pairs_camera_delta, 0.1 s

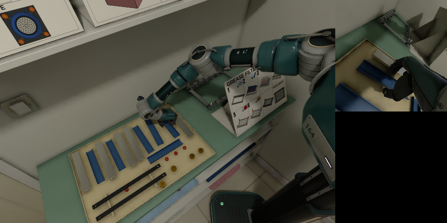R -2 61 966, 7 65 76, 84 -45 30, 47, tips 15 16 124, 24 78 125, 6 78 125, -10 40 66, -21 39 60. Base. Camera 1649, -7 -65 -76

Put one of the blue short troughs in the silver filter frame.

position x=+0 y=+2 z=+2 grip=+1 thumb thumb_x=+0 thumb_y=+0 thumb_z=+0 index index_x=+0 index_y=+0 index_z=+0 middle middle_x=+0 middle_y=+0 middle_z=+0 ring ring_x=+0 ring_y=+0 ring_z=+0 little little_x=+0 little_y=-1 little_z=+0 | base forward=+0 left=+0 turn_left=+0.0
